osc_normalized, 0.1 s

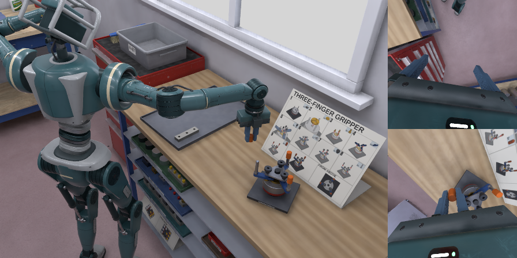R 82 -721 205, 0 1 -100, 54 -84 0, 18. L 330 249 297, 0 0 -100, -42 91 0, 110. Base. Camera -967 -864 1023, 76 26 -60, 32 -95 -1

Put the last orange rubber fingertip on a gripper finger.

[-0.101, -0.069, 0.000, 0.000, -0.002, -0.006, 0.74, 0.000, 0.000, 0.000, 0.000, 0.000, 0.000, -1.00, 0.000, 0.000, 0.000]
